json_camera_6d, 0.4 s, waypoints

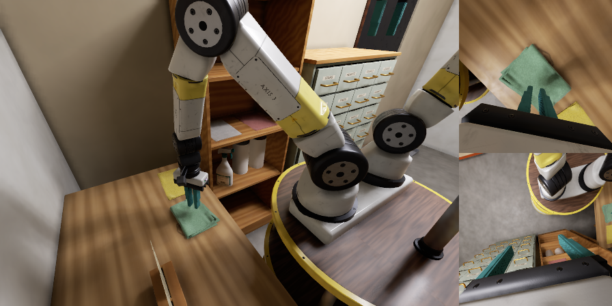R 532 -422 712, -1 85 53, -86 26 -44, 110. L -133 187 758, -1 85 53, -93 -21 30, 17. Camera 1363, 1 -85 -53
{"right": {"position": [0.532, -0.422, 0.712], "rotation": [0.508, 0.462, -0.727, -0.861, 0.262, -0.436], "gripper": 0.110}, "left": {"position": [-0.133, 0.187, 0.758], "rotation": [-0.365, 0.491, -0.791, -0.931, -0.206, 0.302], "gripper": 0.017}}

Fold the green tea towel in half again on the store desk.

{"right": {"position": [0.532, -0.422, 0.712], "rotation": [0.508, 0.462, -0.727, -0.861, 0.261, -0.436], "gripper": 0.110}, "left": {"position": [-0.081, 0.222, 0.765], "rotation": [-0.366, 0.492, -0.790, -0.931, -0.205, 0.303], "gripper": 0.008}}
